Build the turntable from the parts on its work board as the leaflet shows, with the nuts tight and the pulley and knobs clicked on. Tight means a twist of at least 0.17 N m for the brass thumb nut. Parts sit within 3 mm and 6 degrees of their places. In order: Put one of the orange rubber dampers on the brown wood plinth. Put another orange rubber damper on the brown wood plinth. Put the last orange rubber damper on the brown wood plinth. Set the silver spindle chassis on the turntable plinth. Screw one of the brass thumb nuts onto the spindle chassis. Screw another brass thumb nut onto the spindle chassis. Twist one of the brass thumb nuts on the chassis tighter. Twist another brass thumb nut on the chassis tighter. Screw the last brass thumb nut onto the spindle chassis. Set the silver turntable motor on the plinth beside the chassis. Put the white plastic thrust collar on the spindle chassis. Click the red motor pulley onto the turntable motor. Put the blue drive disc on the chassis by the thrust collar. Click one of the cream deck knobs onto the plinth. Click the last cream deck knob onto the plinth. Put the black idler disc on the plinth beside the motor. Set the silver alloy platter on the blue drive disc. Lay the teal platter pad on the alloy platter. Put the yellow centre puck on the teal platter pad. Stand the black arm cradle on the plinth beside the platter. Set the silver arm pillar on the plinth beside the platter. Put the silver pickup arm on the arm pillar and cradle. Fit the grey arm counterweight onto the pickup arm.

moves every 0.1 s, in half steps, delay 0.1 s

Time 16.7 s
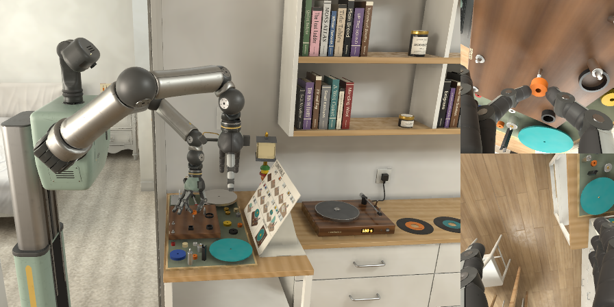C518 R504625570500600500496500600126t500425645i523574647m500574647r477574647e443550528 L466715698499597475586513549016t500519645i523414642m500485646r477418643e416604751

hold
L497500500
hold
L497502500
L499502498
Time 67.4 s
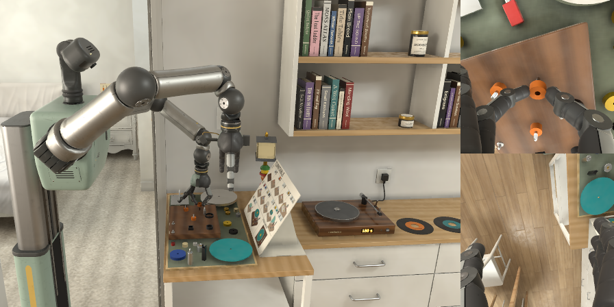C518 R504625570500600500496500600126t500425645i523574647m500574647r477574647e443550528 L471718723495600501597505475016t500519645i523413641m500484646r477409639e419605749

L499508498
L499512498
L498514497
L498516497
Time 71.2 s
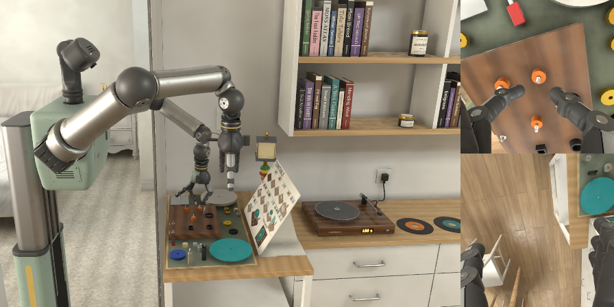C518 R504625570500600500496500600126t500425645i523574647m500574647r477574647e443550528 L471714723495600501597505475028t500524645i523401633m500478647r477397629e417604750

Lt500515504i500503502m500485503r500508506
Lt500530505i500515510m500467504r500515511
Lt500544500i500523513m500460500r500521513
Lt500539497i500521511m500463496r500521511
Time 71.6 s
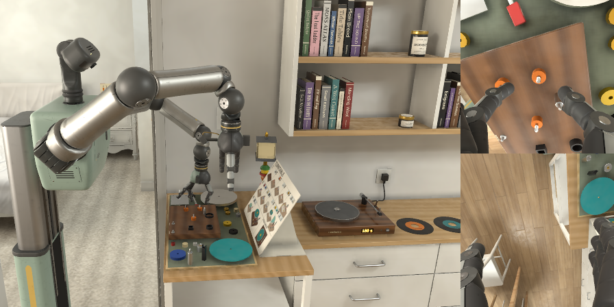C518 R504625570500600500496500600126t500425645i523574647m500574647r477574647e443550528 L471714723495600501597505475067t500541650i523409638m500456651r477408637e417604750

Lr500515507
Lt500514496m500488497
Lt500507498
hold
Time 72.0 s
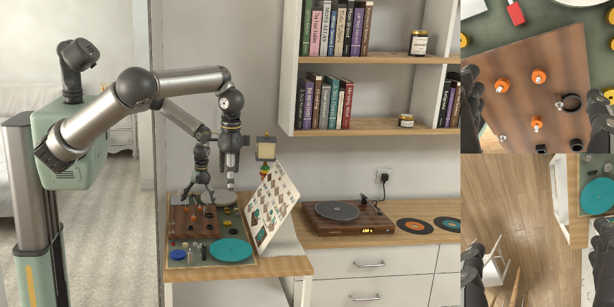C518 R504625570500600500496500600126t500425645i523574647m500574647r477574647e443550528 L471714723495600501597505475126t500573646i523425646m500427647r477425646e417604750

L493490503t500499499i500504500m500504500r500505500
L484480515500498500500t500494499i500508500m500508500r500508500
L472478535500492500500t500490499i500510500m500510500r500510500
L457486558501484502500t500490499i500510500m500510499r500510500
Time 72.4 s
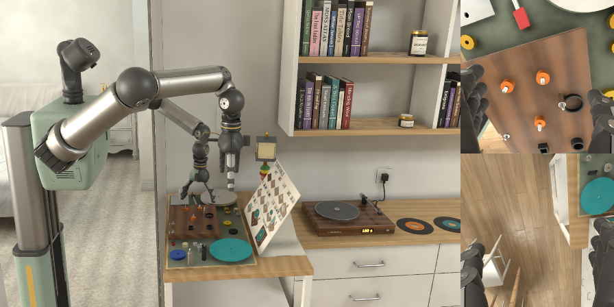C518 R504625570500600500496500600126t500425645i523574647m500574647r477574647e443550528 L469711725495600501597505477120t500571645i523432647m500432647r477432646e415603752

L445492575500476503500t500491500i500510500m500510500r500511500
L438496586500474503500t500492500i500511500m500510500r500511500
L436498592501474502500t500493500i500511500m500511500r500511500
L434502594501474502500t500494500i500512500m500512500r500511500
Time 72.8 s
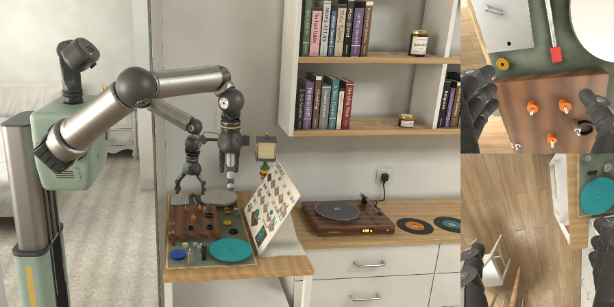C518 R504625570500600500496500600126t500425645i523574647m500574647r477574647e443550528 L457710742493600500600507493097t500560645i523445647m500445647r477445646e401603758

L438502586500476503500t500493500i500511500m500512500r500511500
L450500568501480502500t500492500i500512500m500511500r500512500
L463504550501486502500t500491499i500512500m500511500r500512500
L477514532t500490499i500512500m500512500r500512500
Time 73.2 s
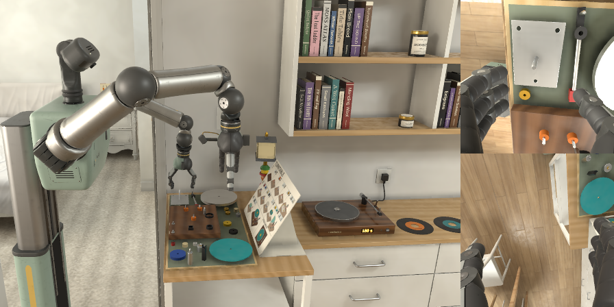C518 R504625570500600500497500600126t500425645i523574647m500574647r477574647e443550528 L445711760492600499599508510076t500553645i523459647m500459647r477459646e386604761

L488516514t500490500i500512500m500512500r500512500
Lt500490500i500512500m500512500r500512500
L496500498t500490500i500512500m500512500r500512500
Lt500489500i500512500m500512500r500512500
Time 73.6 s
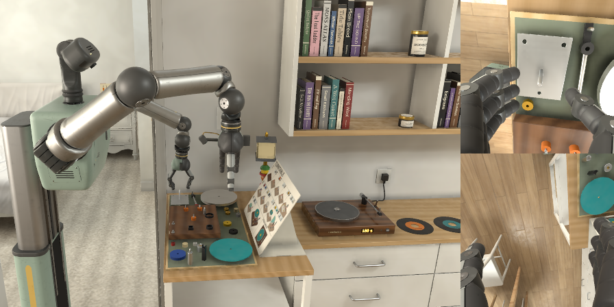C518 R504625570500600500497500600126t500425645i523574647m500574647r477574647e443550528 L443714763492600499599508511052t500542645i523473647m500472647r477473646e385605761

Lt500488500i500507500m500507500r500510500
Lt500488500i500505500m500505500r500505500
Lt500488500i500504500m500504500r500504500
Lt500488500r500502500
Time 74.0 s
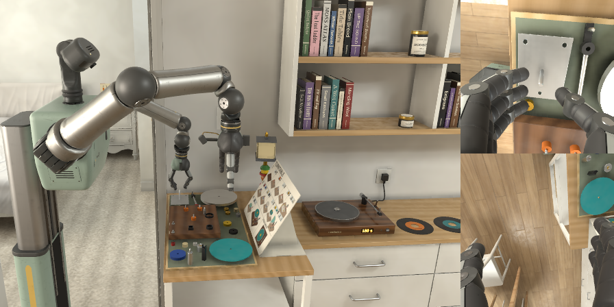C518 R504625570500600500496500600126t500425645i523574647m500574647r477574647e443550528 L443714763492600499599508511030t500530645i523482647m500482647r477483647e385605761

Lt500496500i500501500m500501500r500501500
Lt500497499i500503499m500503499r500503499
Lt500498500i500501500m500501500r500501500
Lt500495500r500500501
Lr500499500
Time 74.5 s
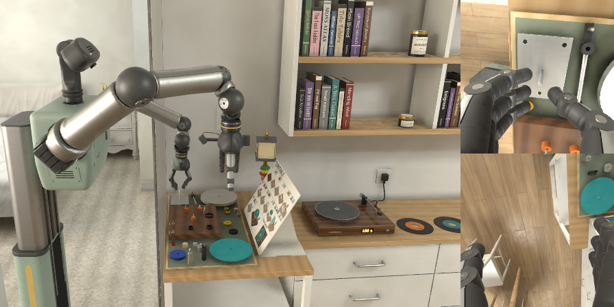C518 R504625570500600500496500600126t500425645i523574647m500574647r477574647e443550528 L443714763492600499599508511019t500522645i523485646m500485647r477485646e385605761

L499506498t500499500
L500524500t500497499i500502499m500502499r500502499
L500538500t500498500i500499500m500500499r500499500
L497544500i500499500m500499500r500499500
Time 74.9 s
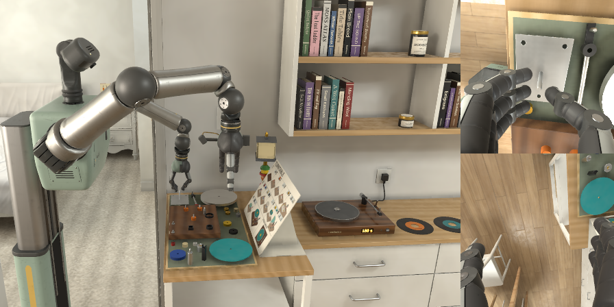C518 R504625570500600500496500600126t500425645i523574647m500574647r477574647e443550528 L443717763492600499599508511015t500518645i523485646m500485646r477485646e386605761

L497538500i500499500
L497526500
L498516497
L498508497
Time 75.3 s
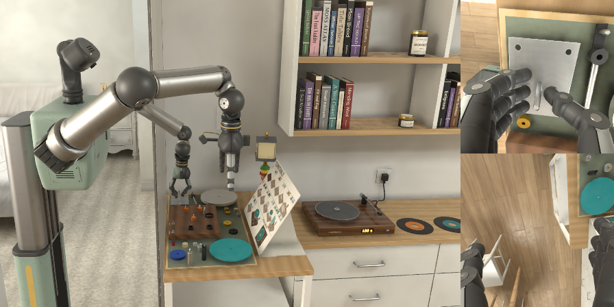C518 R504625570500600500496500600126t500425645i523574647m500574647r477574647e443550528 L443725763492600499599509511015t500517645i523485646m500484646r477484646e390607760

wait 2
Lt500499500i500501500m500501500r500501500
Lt500495500i500504500m500505500r500504500
hold
Lt500495500i500504500m500505500r500504500
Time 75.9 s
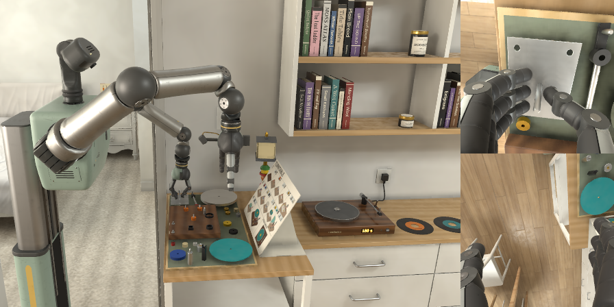C518 R504625570500600500496500600126t500425645i523574647m500574647r477574647e443550528 L443726763492600499599508511013t500516645i523486646m500485647r477485646e391607760

Lt500501500i500504500m500505500r500504500
Lt500501500i500504500m500505500r500504500
Li500504500m500505500r500504500
L499498498i500505500m500500499r500504500
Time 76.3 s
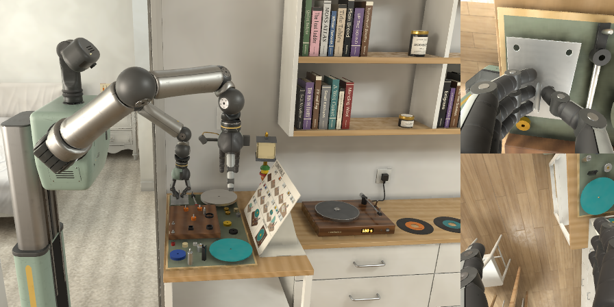C518 R504625570500600500496500600126t500425645i523574647m500574647r477574647e443550528 L443726763492600499599508511005t500514645i523491646m500491647r477491646e391607760

Lm500499499r500504500
Lt500497499i500500499m500503499r500500499
Lt500494498i500500499m500505499r500500499
Lt500493497i500500499m500506498r500501499
Lm500506498
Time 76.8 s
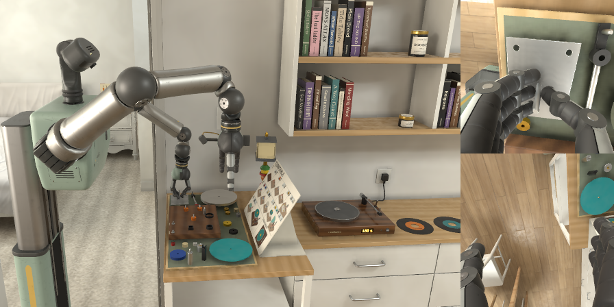C518 R504625570500600500496500600126t500425645i523574647m500574647r477574647e443550528 L443726763492600499599508511004t500513645i523494646m500491647r477493646e391607760

L499494498t500495498i500501500
L498478497
L498454494
L507432477m500507498
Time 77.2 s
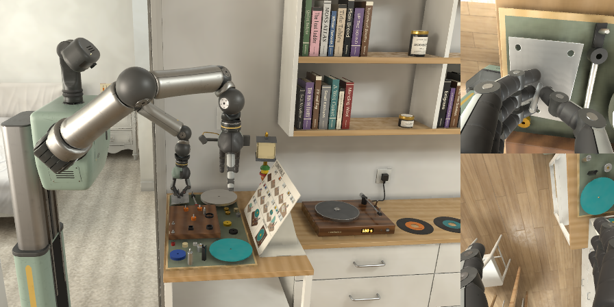C518 R504625570500600500496500600126t500425645i523574647m500574647r477574647e443550528 L443723763492600499599508511003t500512644i523495645m500491647r477495645e390607760

L517420453
L528434426
L536462407
L539484395
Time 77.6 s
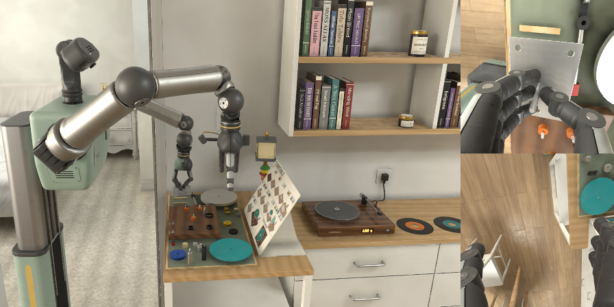C518 R504625570500600500497500600126t500425645i523574647m500574647r477574647e443550528 L447709751492600499599508511003t500512644i523495645m500491648r477495645e387605761

L539496389e573492485
L538498390
L540494394
L535496403
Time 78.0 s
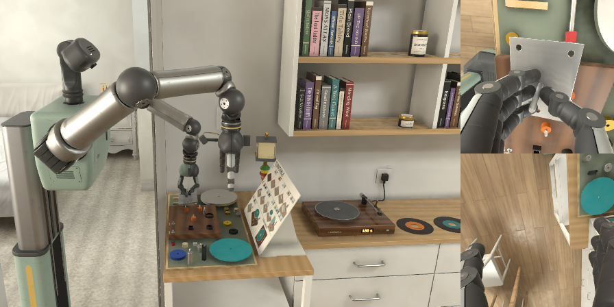C518 R504625570500600500496500600126t500425645i523574647m500574647r477574647e443550528 L457708728492600499599508511003t500512644i523495645m500491648r477495645e401603757

L528498416
L521500437
L515498455t500496499m500508497
L507498477
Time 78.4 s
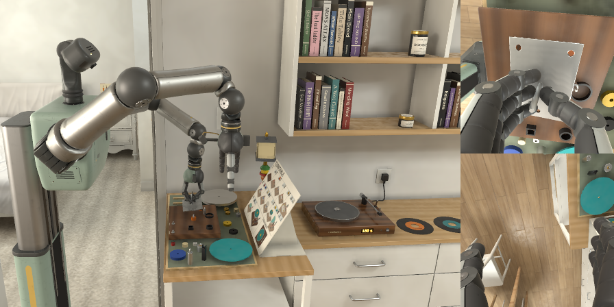C518 R504625570500600500496500600126t500425645i523574647m500574647r477574647e443550528 L463709712492600499599508511003t500512644i523495645m500491648r477495645e415604752

L501498492
hold
hold
L498504501
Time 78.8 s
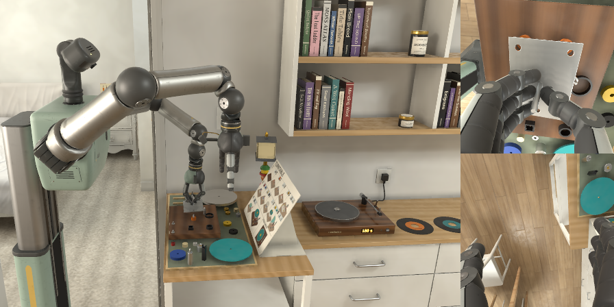C518 R504625570500600500496500600126t500425645i523574647m500574647r477574647e443550528 L464709710492600499599508511003t500512645i523495645m500492648r477495645e417604751

L498510501
L498514501
L499512498
L498508497
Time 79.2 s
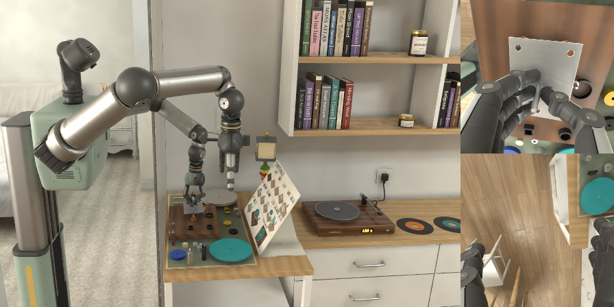C518 R504625570500600500496500600126t500425645i523574647m500574647r477574647e443550528 L464712711492600499599508511003t500512645i523495645m500492648r477495645e417605750

L498504497
L498502497
hold
hold
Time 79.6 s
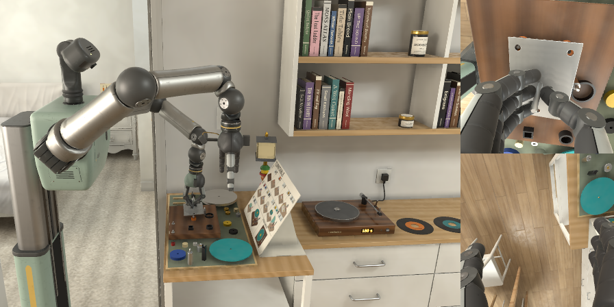C518 R504625570500600500496500600126t500425645i523574647m500574647r477574647e443550528 L464713710492600499599508511003t500512645i523495645m500492648r477495645e418606750

hold
hold
hold
L499498498
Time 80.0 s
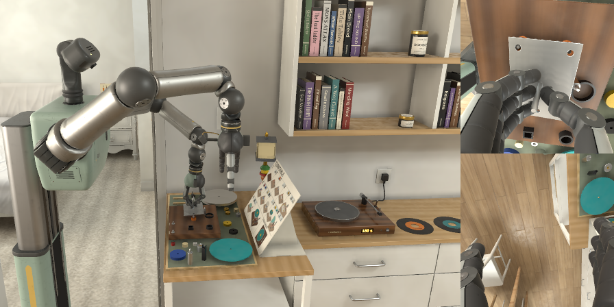C518 R504625570500600500496500600126t500425645i523574647m500574647r477574647e443550528 L464713710492600499599508511003t500512645i523495645m500492648r477495645e418606750

L499500498
L496500498
L496500498
L497500500
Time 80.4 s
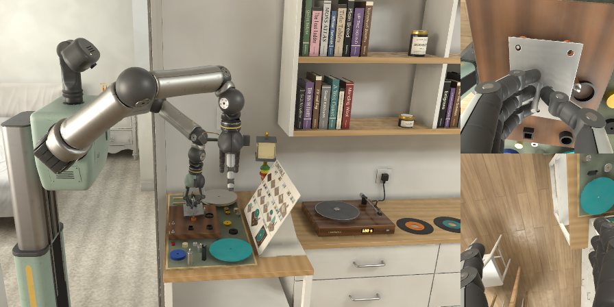C518 R504625570500600500496500600126t500425645i523574647m500574647r477574647e443550528 L464713710492600499599508511003t500512645i523495645m500492648r477495645e418606750

L500502500
L499502498i500501500m500508496
L499502498
hold
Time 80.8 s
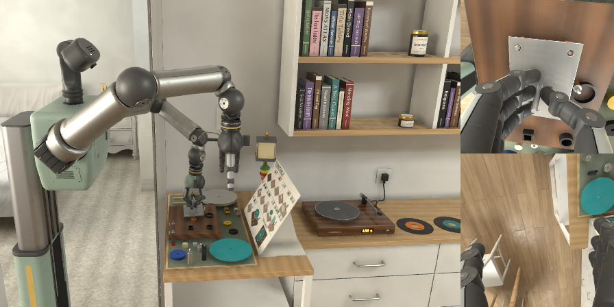C518 R504625570500600500496500600126t500425645i523574647m500574647r477574647e443550528 L464714710492600499599508511003t500512645i523495646m500492647r477495645e418607750

hold
hold
L499500498
L499504498e511496494
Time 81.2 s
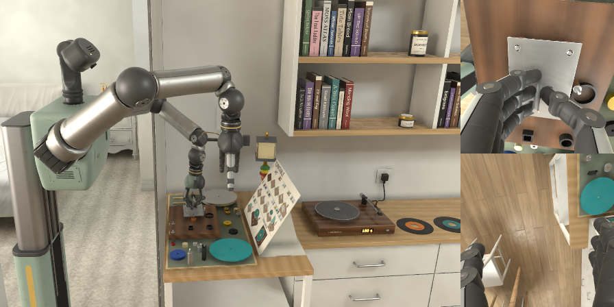C518 R504625570500600500496500600126t500425645i523574647m500574647r477574647e443550528 L464715711492600499599508511003t500512645i523496645m500492647r477495645e418607750

L499506498
L500504497
L498506497
L496504498t500496499m500506498
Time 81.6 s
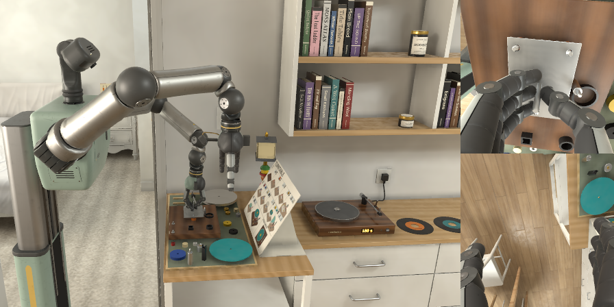C518 R504625570500600500496500600126t500425645i523574647m500574647r477574647e443550528 L464716710492600499599508511003t500512645i523496645m500492647r477495645e419607749

Lt500499500m500502499
L496498498t500501500m500499500
Li500499500r500499500
Lt500501500i500498500m500499500r500498500
Lm500499500
Lt500503499i500496500m500497500r500496500
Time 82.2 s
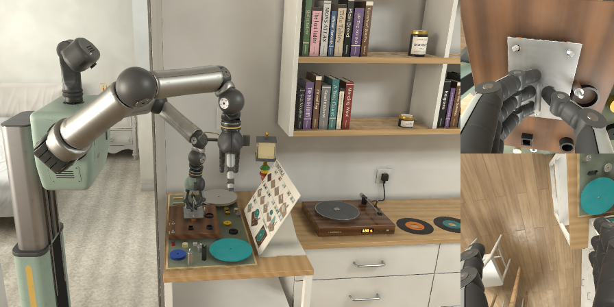C518 R504625570500600500496500600126t500425645i523574647m500574647r477574647e443550528 L464717710492600499599508511006t500514645i523495645m500491647r477494645e419607749

Lt500505500i500492501m500493500r500493501
Lt500506500i500492501m500494500r500493501
Lt500503500i500493501
Lt500499500r500497501
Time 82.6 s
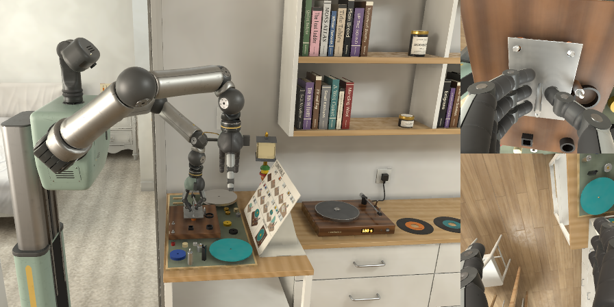C518 R504625570500600500496500600126t500425645i523574647m500574647r477574647e443550528 L464717710492600499599508511016t500519645i523488646m500485647r477487646e419607749

hold
Lm500500499
Lr500499500
hold
L498492497
L498468497
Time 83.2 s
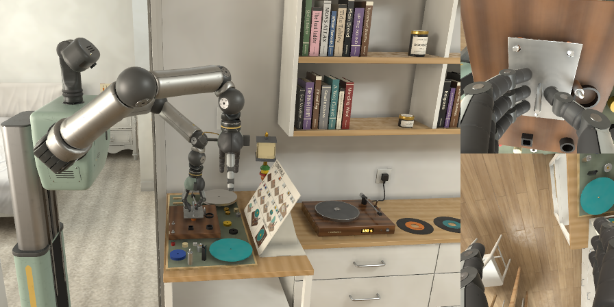C518 R504625570500600500496500600126t500425645i523574647m500574647r477574647e443550528 L464717710492600499599508511015t500517645i523485647m500484646r477485647e419607749

L498442497
L496432498
L494436499
L494460499
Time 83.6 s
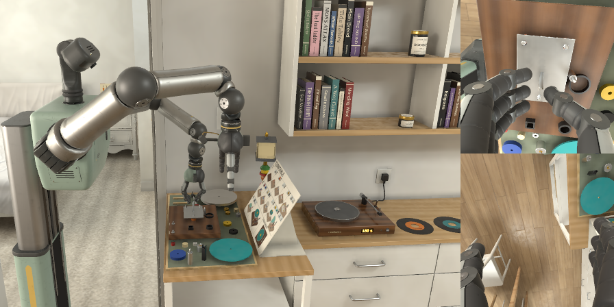C518 R504625570500600500496500600126t500425645i523574647m500574647r477574647e443550528 L463705710492600499599508511015t500517645i523485647m500484646r477485647e417603751

L499484498
hold
hold
hold
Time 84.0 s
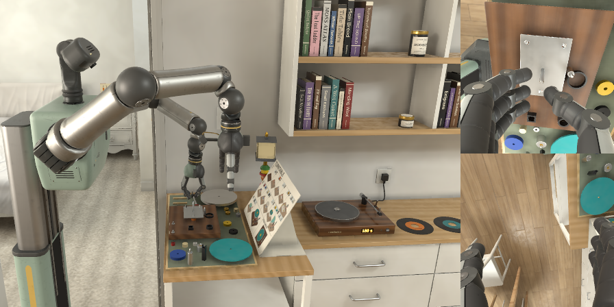C518 R504625570500600500496500600126t500425645i523574647m500574647r477574647e443550528 L464702710492600499599508511015t500517645i523485647m500484646r477485647e415602752

hold
Lt500503501i500495502m500497501r500495502
Lt500517505i500482504m500483505r500482504
Lt500534505i500442499m500463505r500442499
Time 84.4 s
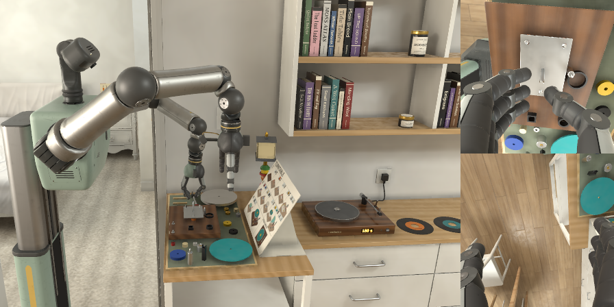C518 R504625570500600500496500600126t500425645i523574647m500574647r477574647e443550528 L463702710492600499599508511018t500518646i523482648m500483647r477482648e415602752

Lt500549501i500432491m500454501r500432491
Lt500544496i500442484m500458495r500442484
hold
L498498497t500516495i500486491m500487496r500486491
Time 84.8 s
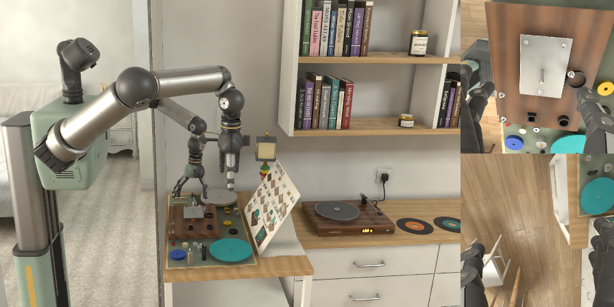C518 R504625570500600500496500600126t500425645i523574647m500574647r477574647e443550528 L463702710492600499599508511112t500564649i523413641m500434649r477413641e415602752

Lt500508497i500489492r500489492
Li500491494r500491494
L489498509t500499499i500493494m500504500r500493494
L476496527502496499500t500494499m500508500
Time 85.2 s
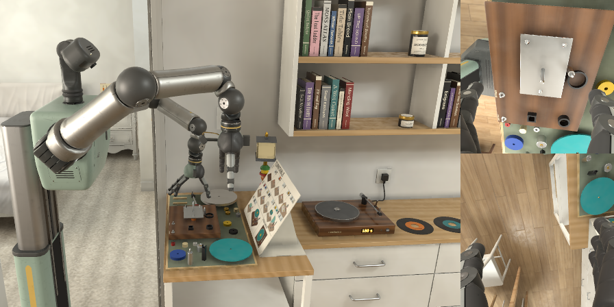C518 R504625570500600500496500600126t500425645i523574647m500574647r477574647e443550528 L463702710492600499599508511126t500574645i523399631m500427647r477399631e416602751

L457496552502488499500t500491500i500499499m500510500r500499499
L442500575500476497500t500489500m500510500
L430502589500468497500t500490500m500510500
L426500593500466497500t500492500m500511500
